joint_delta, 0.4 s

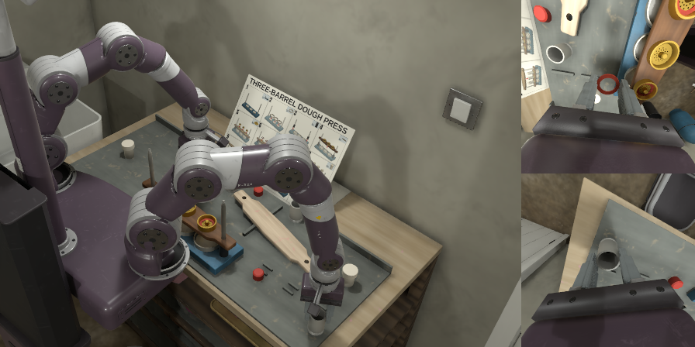R joints 49 36 35 93 0 16 -79, 301 -464 70, 0 0 -100, -50 87 0, 40. L joints -21 22 38 85 0 34 106, 433 49 164, 0 0 -100, -100 9 0, 39. Torso joints 774. Base. Camera -467 -836 1226, 61 45 -65, 62 -78 4

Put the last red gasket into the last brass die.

R500500500500499500501496 L428453531561508454566498
